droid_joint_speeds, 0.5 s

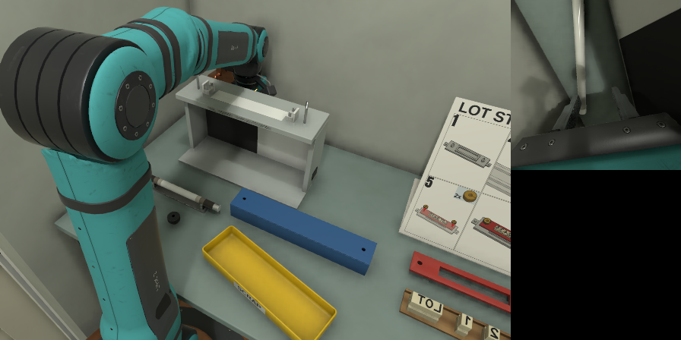R joints -3 1 111 0 68 -72, 643 27 41, 0 0 -100, -96 27 0, 57. Camera -112 -262 627, 68 24 -69, 34 -94 2

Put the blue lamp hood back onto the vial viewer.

[0.15, -0.01, 0.01, 0.01, 0.00, -0.04, 0.56]
